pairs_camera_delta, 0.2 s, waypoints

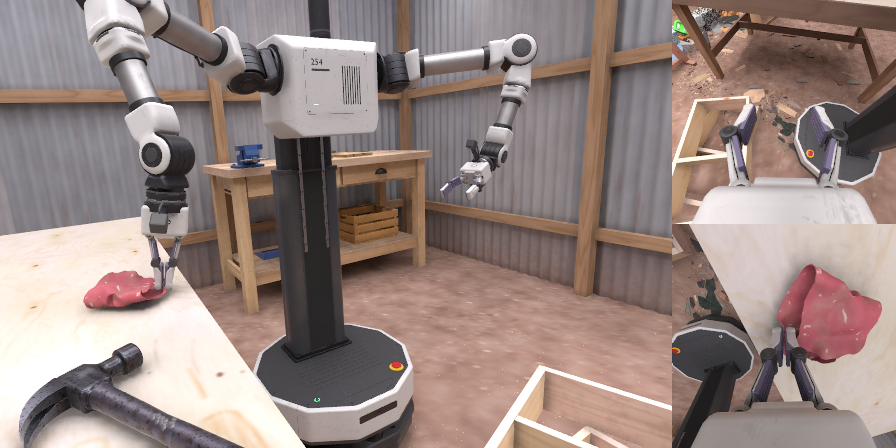R -304 99 712, -10 98 17, -94 -4 -33, 2. L 342 -87 1146, -66 58 -47, -65 -13 75, 70. Camera 1035, -6 -97 -22

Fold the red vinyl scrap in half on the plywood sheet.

R: position x=-2 y=+3 z=+0 rotation rx=+2.2 ry=+1.4 rz=-6.8 grip=-2 | L: position x=+0 y=+0 z=+0
